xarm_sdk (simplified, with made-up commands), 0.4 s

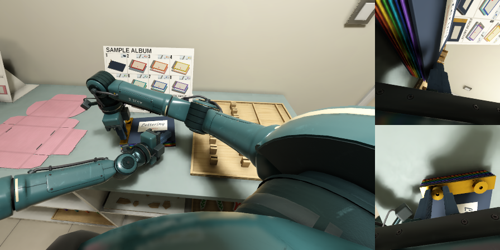R 558 -80 61, 0 0 -100, 90 -44 0, 22. L 463 -218 51, 38 -88 -27, 16 -23 96, 0. Base. Head -36 44. Camera 96 -48 487, 58 -42 -69, -59 -81 0
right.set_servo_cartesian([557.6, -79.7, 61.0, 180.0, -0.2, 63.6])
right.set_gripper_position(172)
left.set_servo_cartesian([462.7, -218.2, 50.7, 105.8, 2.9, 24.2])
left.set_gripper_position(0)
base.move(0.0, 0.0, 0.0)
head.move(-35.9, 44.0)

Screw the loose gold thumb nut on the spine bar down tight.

right.set_servo_cartesian([557.2, -79.5, 63.0, 179.9, -0.1, 63.9])
right.set_gripper_position(288)
left.set_servo_cartesian([462.4, -217.5, 48.9, 106.1, 2.9, 24.3])
base.move(0.0, 0.1, 0.0)
